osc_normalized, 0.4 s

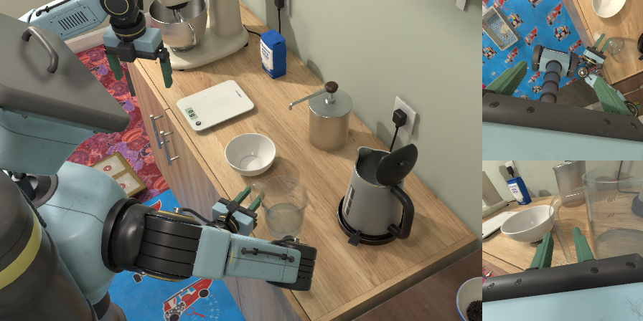R 467 -225 875, 96 -26 -14, -26 -97 0, 32. L 422 -7 1284, 0 0 -100, 0 -100 0, 110. Camera -395 -546 2056, 62 25 -75, 30 -95 -7

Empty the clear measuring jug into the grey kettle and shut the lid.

[0.003, 0.001, 0.001, -0.010, 0.007, 0.014, 1.00, 0.000, 0.000, 0.000, 0.000, 0.000, 0.000, -1.00]
